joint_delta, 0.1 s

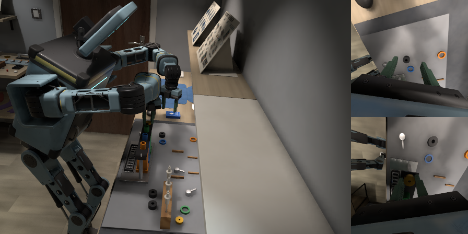R joints 123 -3 -98 98 -82 81 -24, 363 97 159, 0 0 -100, 83 56 0, 28. L joints 123 59 -100 120 93 -86 -45, 430 273 161, 0 0 -100, 97 -26 0, 60. Torso joints 431. Base. Camera 692 -1065 831, -15 87 -47, 97 21 8

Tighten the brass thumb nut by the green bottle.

R519499484504512478767472 L501500501500501499500500 B500500500
